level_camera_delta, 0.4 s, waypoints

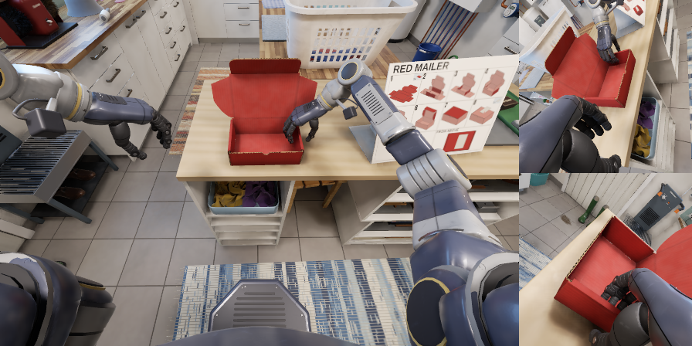R 139 472 482, 1 100 0, -100 1 -2, 42, tips 15 19 124, 21 76 125, 4 76 125, -13 76 121, -27 78 109. L -232 312 291, 0 100 0, -74 0 -67, 36, tips 15 -21 124, 21 -72 125, 4 -73 125, -12 -74 121, -28 -75 109. Base. Head 0 54. Camera 1425, 0 81 58, 100 0 0

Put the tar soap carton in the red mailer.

R507430469500513502501t500500500i500500500m500500500r500500500l500500500 L500500500500500500499t500500501i500500500m500500500r500500500l500501500 B500500500
